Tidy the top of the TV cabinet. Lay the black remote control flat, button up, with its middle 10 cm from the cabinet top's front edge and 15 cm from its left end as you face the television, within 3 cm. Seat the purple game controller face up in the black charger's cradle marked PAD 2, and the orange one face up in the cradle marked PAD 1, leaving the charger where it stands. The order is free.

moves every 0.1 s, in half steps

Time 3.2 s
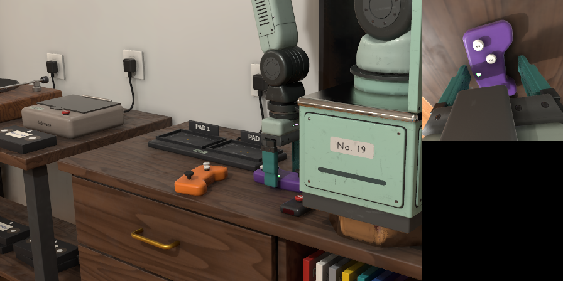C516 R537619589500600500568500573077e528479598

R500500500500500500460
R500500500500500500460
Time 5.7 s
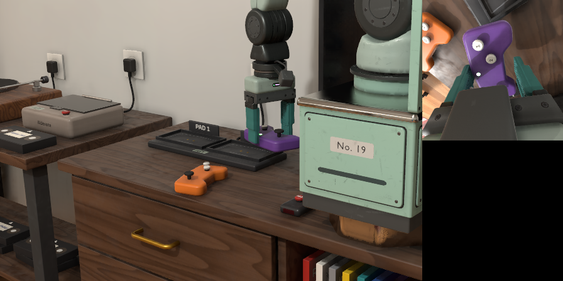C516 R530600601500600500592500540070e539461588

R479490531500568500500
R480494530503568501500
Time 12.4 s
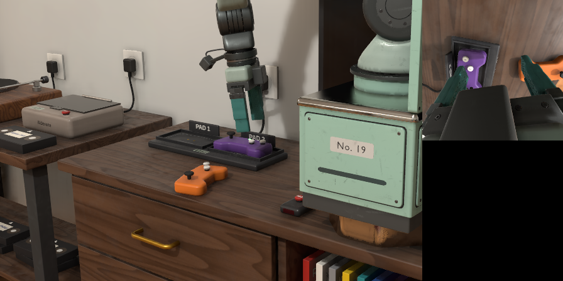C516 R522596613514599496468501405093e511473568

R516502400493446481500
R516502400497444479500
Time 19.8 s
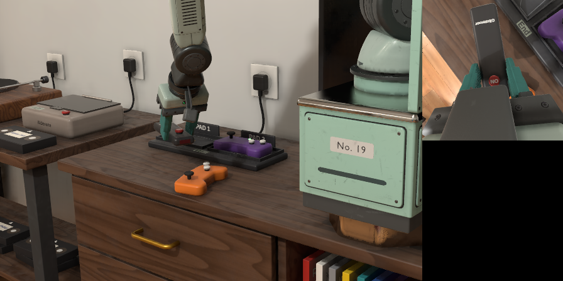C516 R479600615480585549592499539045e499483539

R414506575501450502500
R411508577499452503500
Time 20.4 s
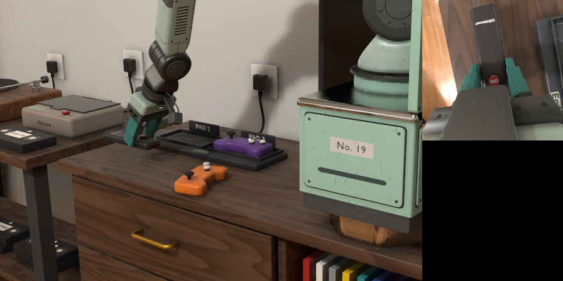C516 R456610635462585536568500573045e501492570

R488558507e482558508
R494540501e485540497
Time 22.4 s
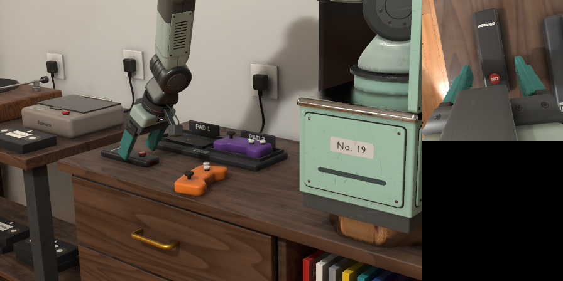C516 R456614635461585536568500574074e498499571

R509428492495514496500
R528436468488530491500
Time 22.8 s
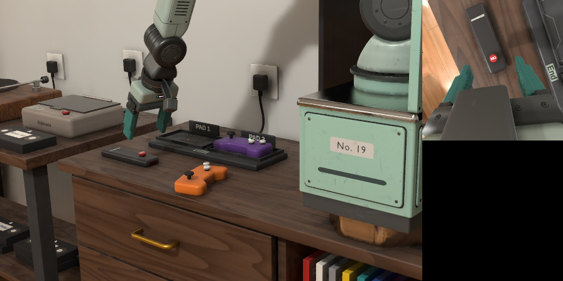C516 R463601627476590536584501554074e508482575

R561488434479556487500
R561492437476558491500
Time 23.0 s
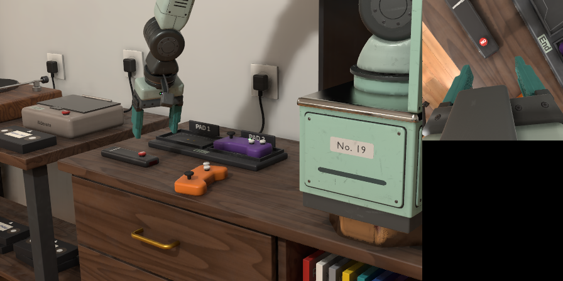C516 R471600619489594531595501530074e514475576

R560494433474560492500e534472519
R558494429474560494500
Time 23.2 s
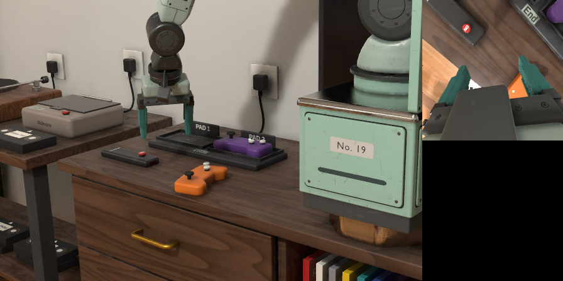C516 R476599613496597526599501514092e515474577

R557496428473560497500
R556500429473558502500
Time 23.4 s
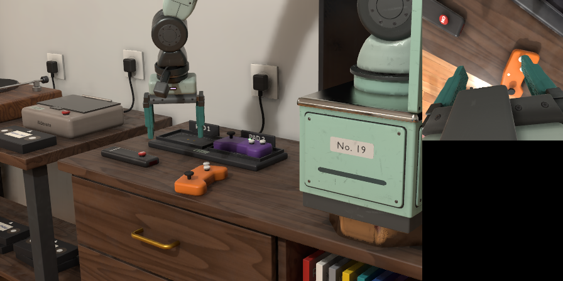C516 R482599606501599517600501493094e518471578

R555508431474556503500
R546518439477548504500
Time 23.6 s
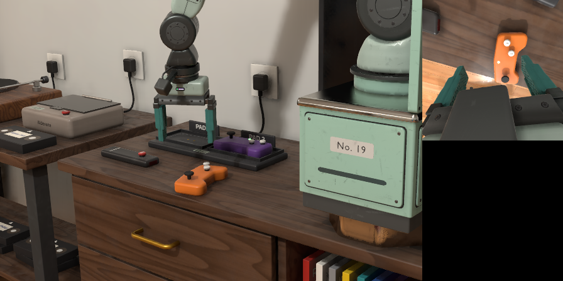C516 R489600597501600506595501469094e522469580

R536528449483538503500
R527532463489526504500
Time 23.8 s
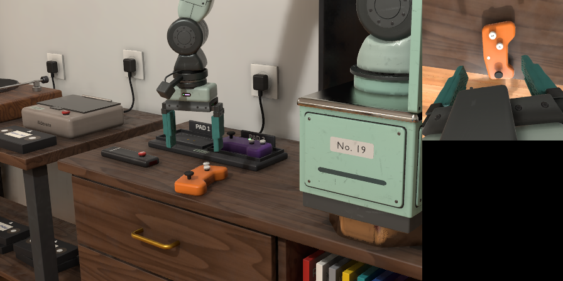C516 R491603594501600503592500461094e522469581

R521530476492516502500
R510518490496508500500
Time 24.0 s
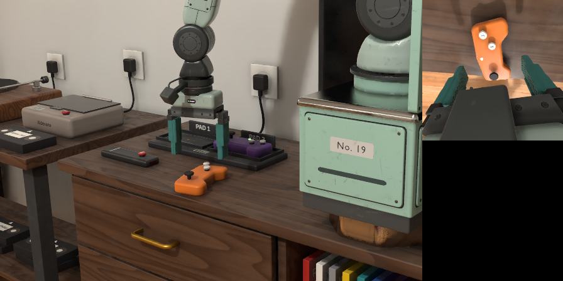C516 R493606592500600500590500456094e521471582

R502508496
hold
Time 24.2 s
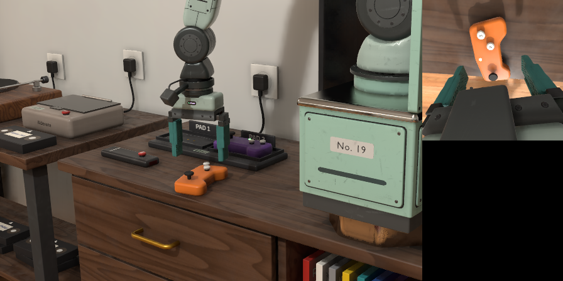C516 R493606592500600500590500456094e521471582

R500500500
R500502500
R500516500
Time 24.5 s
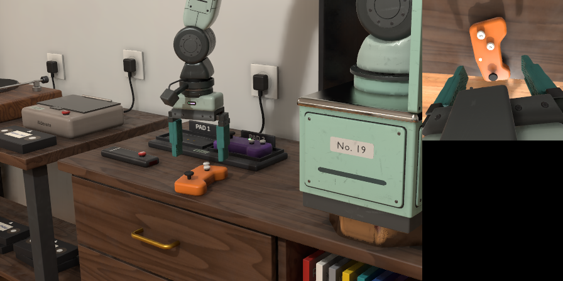C516 R493606592500600500590500456094e521471582

R500532500
R500538500
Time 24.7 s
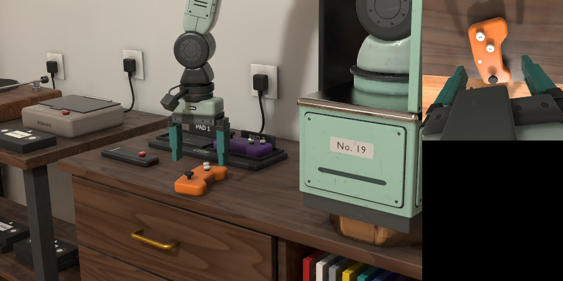C516 R493610592500600500590500456094e519474583

R499534503
R499528503
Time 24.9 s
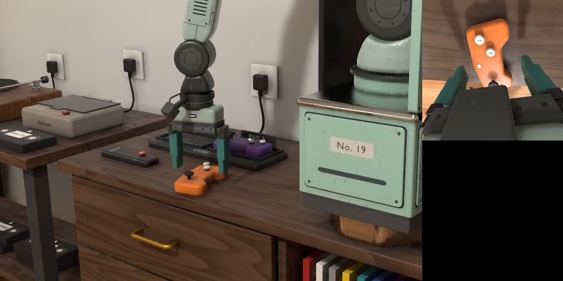C516 R493614592500600500590500456094e517477584

R500524500
R498520501
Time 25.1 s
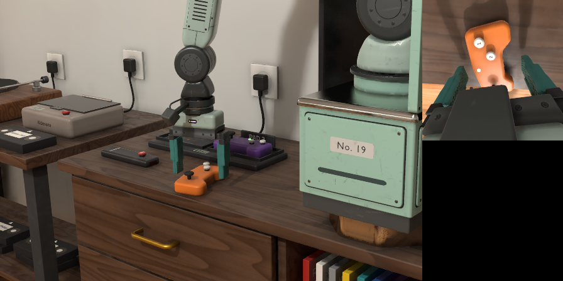C516 R493616592500600500590500456094e515479584

R500518500
R500510500
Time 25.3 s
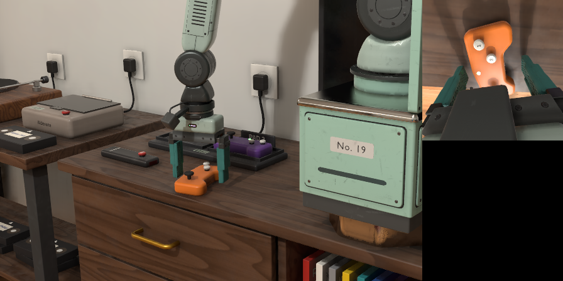C516 R493618592500600500590500456094e514481584

R500504500
hold
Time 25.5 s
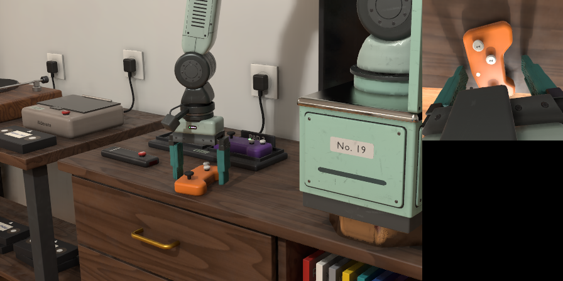C516 R493619592500600500590500456094e514482584

R500500500501500502460
R500500500501500502460
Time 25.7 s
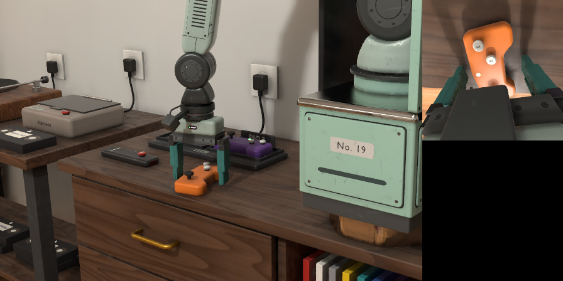C516 R493619592500600500590500456094e514482584

R500500500500500500460
R500500500500500500460
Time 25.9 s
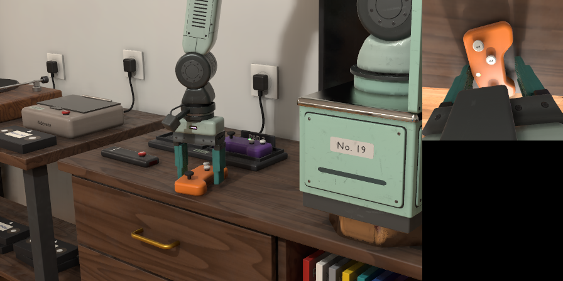C516 R493619592500600500590500456071e514481584

R500500500500500500490
R500500500500500500490
R500500500500500500490
hold
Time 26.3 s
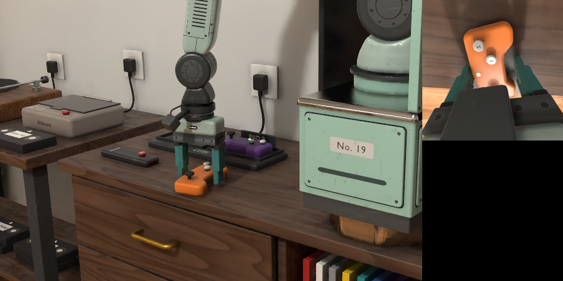C516 R493619592500600500590500456070e514481584

hold
hold
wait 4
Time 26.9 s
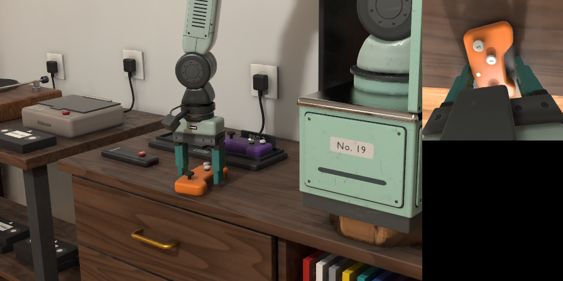C516 R493619592500600500590500456070e514481584

R500484500
R499466503
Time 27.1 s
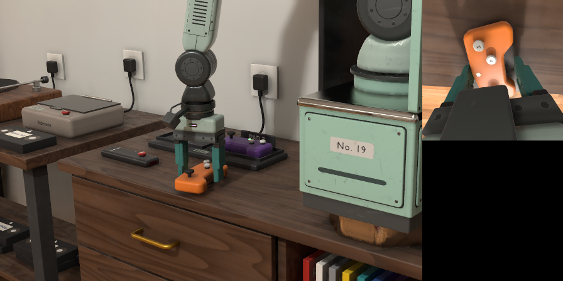C516 R493617592500600500590500456070e515480584

R498452508
R496444514e540460509
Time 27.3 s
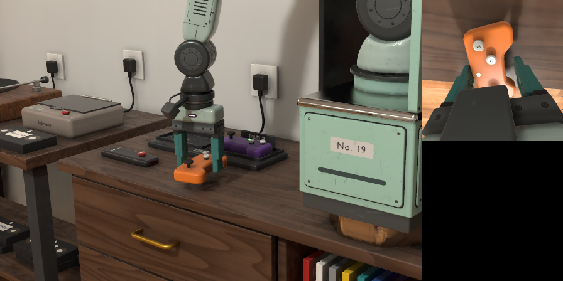C516 R493611593499600500590501456070e517477583

R495450519e540468514
R498464520e529478511
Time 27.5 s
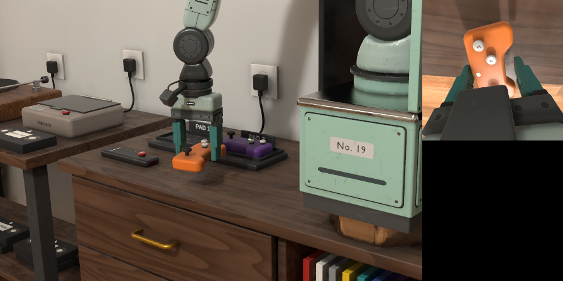C516 R492606595500600500590501456070e522473585

R500480512e515490505
Re505496501
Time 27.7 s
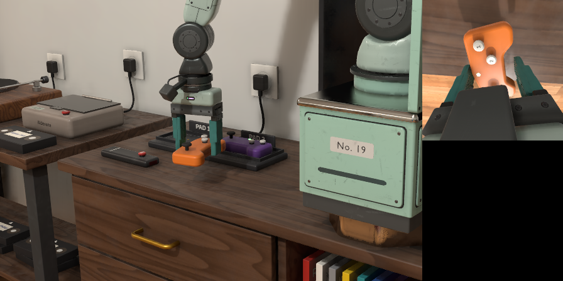C516 R492605596500600500590500456070e524471586

hold
hold
R497488515500506500500
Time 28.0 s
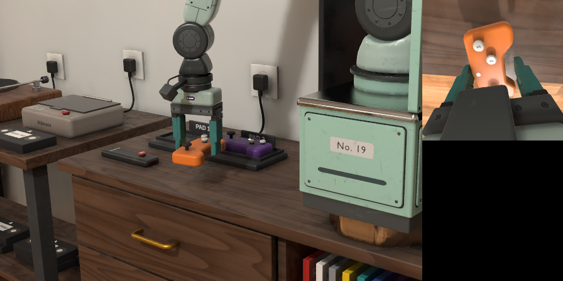C516 R492605597500600500590500456070e524471586

R494478534500514500500
R492474551500526500500
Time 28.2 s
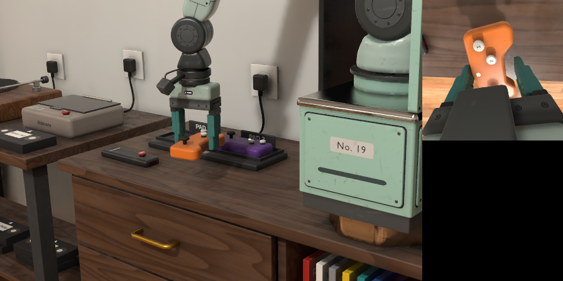C516 R492602601500600500586500450070e526471587

R490476563500538500500
R488482571500550500500
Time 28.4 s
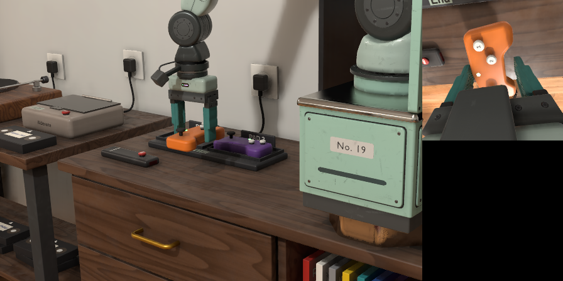C516 R490600608500600500577500437070e528470589

R487490577500560500500
R486494575500562500500
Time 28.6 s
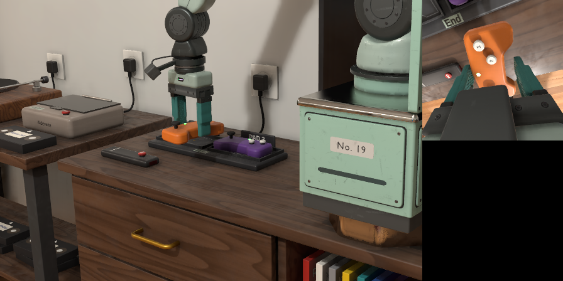C516 R489599616500600500561500420070e528472591

R485498571500562500500
R484496572500564500500
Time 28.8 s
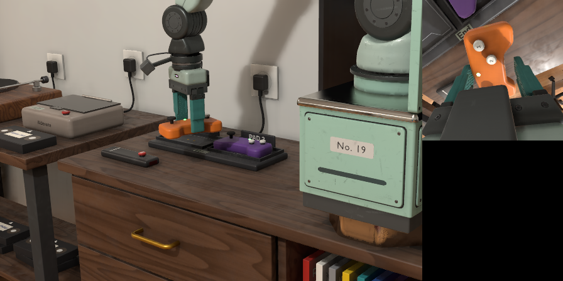C516 R487599624500600499540499408070e527475593

R483498570500564500500
R483498567501564502500
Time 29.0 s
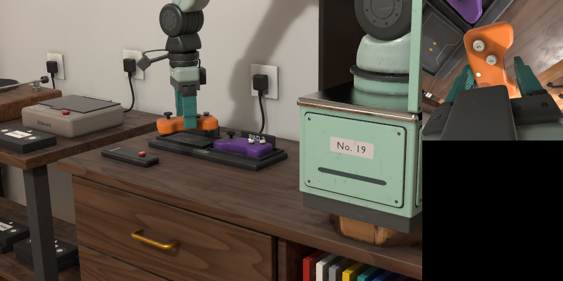C516 R485598634500600499510499401070e525480595

R487500565503564501500e488532516
R486500564502562499500
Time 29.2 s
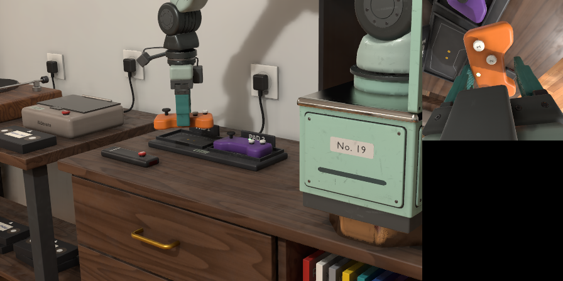C516 R484599639500600500492500400070e524482596

R485500566500564500500
R484500569500562500500
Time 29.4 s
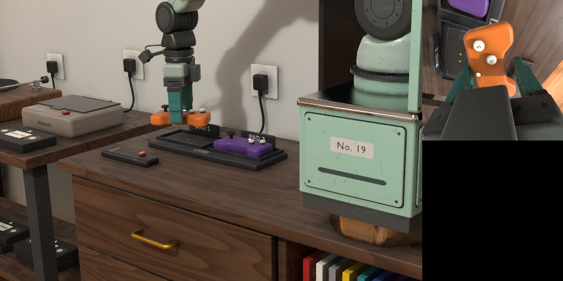C516 R482599646500600500469500405070e522486598

R487502574500558500500
R498512568501550502500
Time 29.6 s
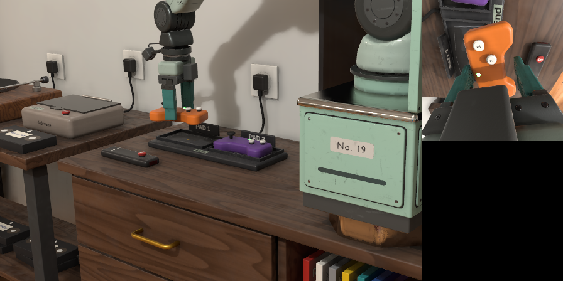C516 R481599654500600499449499414070e521492600

R509520559503542501500
R512524541502530499500
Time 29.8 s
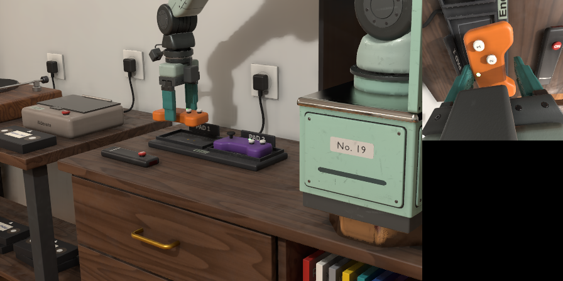C516 R482602660500600500438500422070e521498602

R513524527500520500500
R507516512
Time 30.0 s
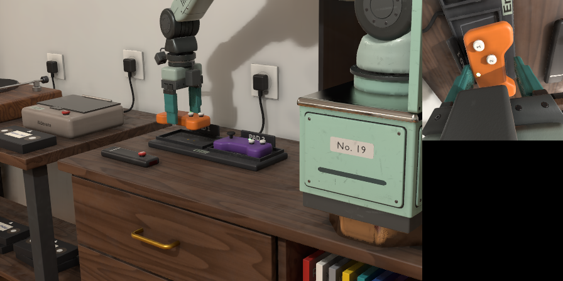C516 R483604662500600500433500426070e521501604

hold
R500498500
hold
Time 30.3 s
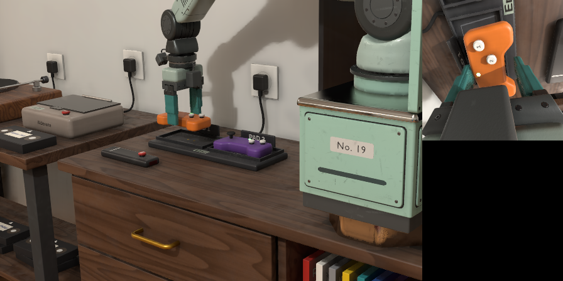C516 R483605662499600500433500425070e521502604

R503500501
R507508508
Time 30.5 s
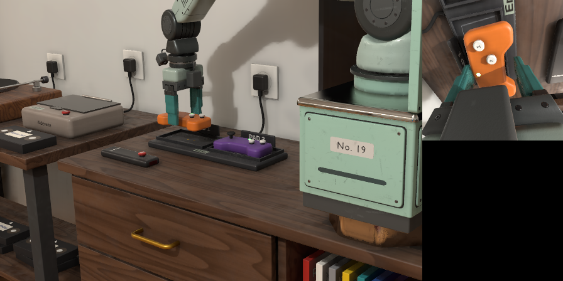C516 R484605662499600500433500425070e521502604

R511516512
R513522511
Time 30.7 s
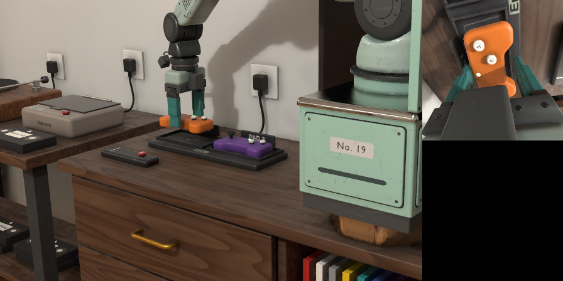C516 R485607664500600500433500425070e522504605

R509526508
R506526506
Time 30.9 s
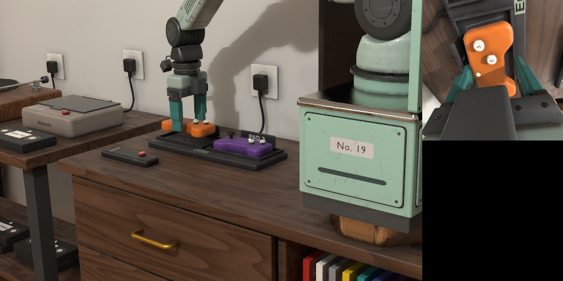C516 R486611664500600500433500425070e522507607

R503524501
R499518498
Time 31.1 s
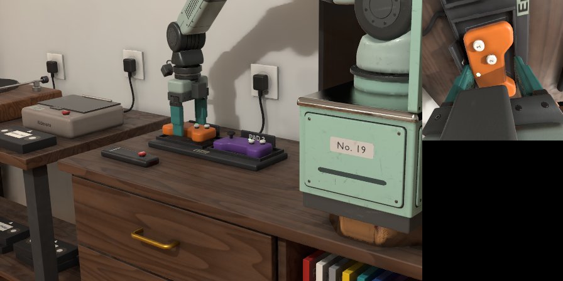C516 R486613664500600500433500425070e522508607

R498516497
R495510496
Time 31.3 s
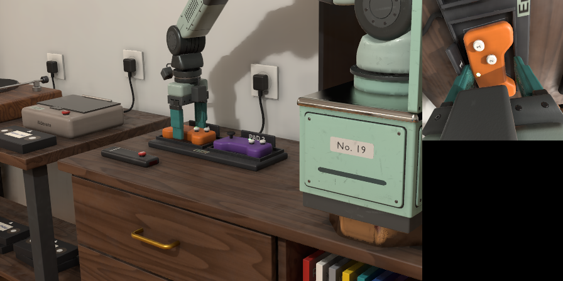C516 R486614664500600500433500425070e522509607

R495506496
R496504498
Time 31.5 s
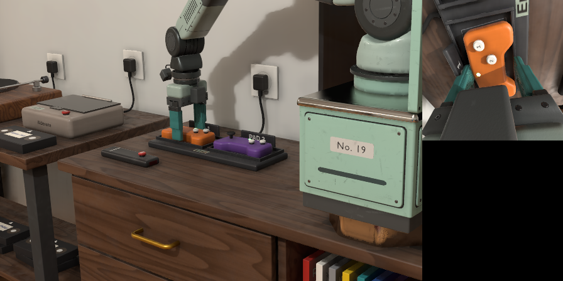C516 R485615664500600500434500425070e521510607

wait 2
R500498500500500500500
hold
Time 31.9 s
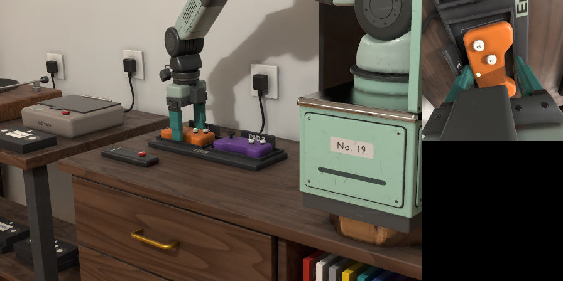C516 R485615664500600500434501425070e521510607

hold
hold
R500500500500500500514
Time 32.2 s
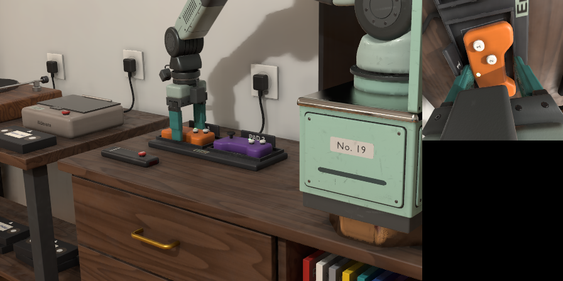C516 R485615664500600500434500425070e521510607

R500500500500500500511
hold
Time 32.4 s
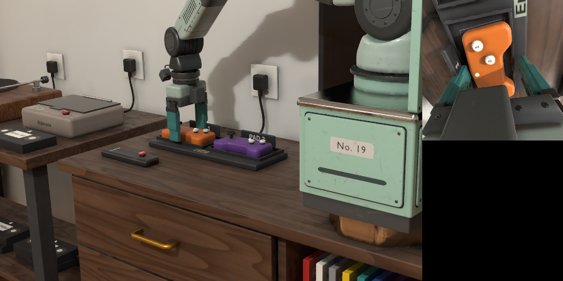C516 R485615663500600500434500425081e521510607

hold
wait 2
R500482500
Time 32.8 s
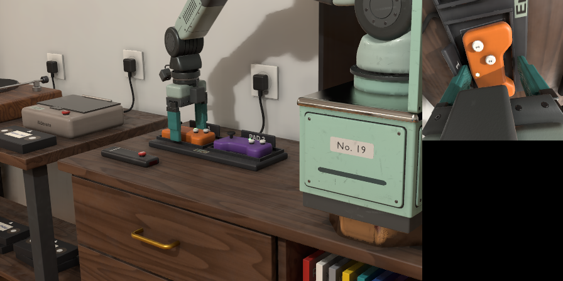C516 R485615664500600500434500425081e521510607

R497460499
R497436499501502502500
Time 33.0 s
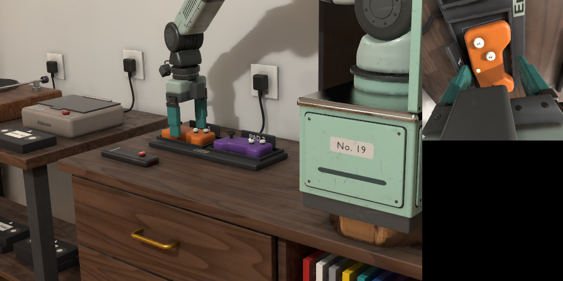C516 R485610664500600500434500425081e521507606

R497424495
R487412477
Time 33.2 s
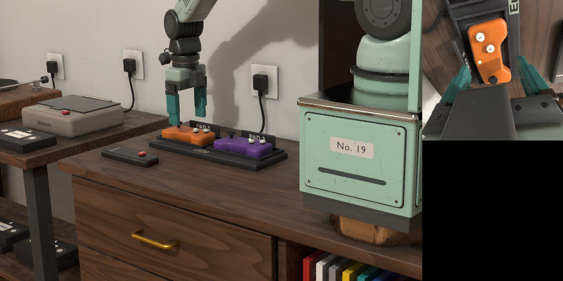C516 R485602663500600501433500426081e522500604

R476410454
R474424443
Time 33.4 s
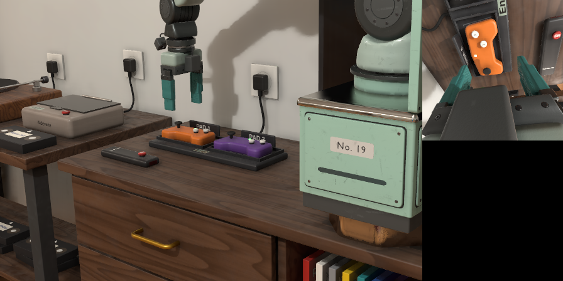C516 R482593659499600501433500426081e521492600

R477442444e485446451
R484460456e486464460
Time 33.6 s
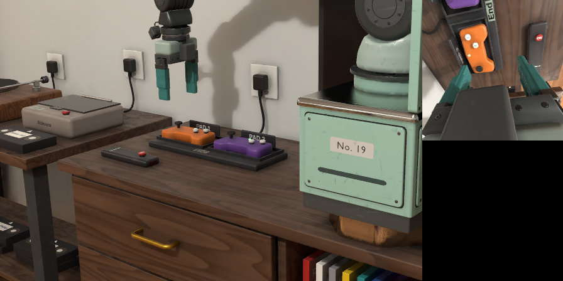C516 R480586653499600501433500426081e520485594

R488472468e487478470
R493484483e492490482
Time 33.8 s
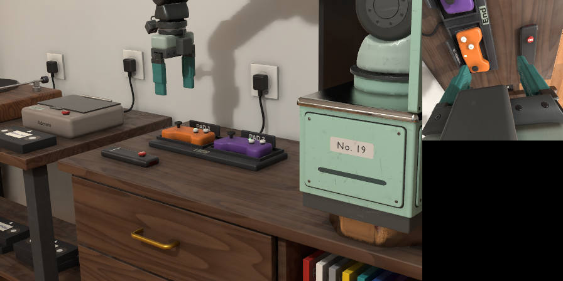C516 R479583649500600501433500426081e519482591

hold
R500500500
